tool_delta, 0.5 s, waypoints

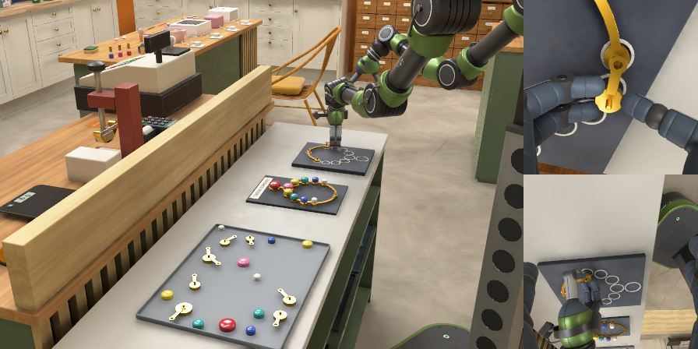R 391 615 2106, -8 97 -25, 95 0 -32, 126, tips 0 -75 146, 12 74 147, -12 74 147. L 269 758 1967, 0 100 -3, 9 3 100, 14, tips 0 16 130, 12 -13 131, -12 -16 131. Base. Camera 1608, 0 41 91, 100 0 0

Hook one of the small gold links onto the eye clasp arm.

R500500500 L500500507500500500486t500496498i500501499m500505497 B500500500
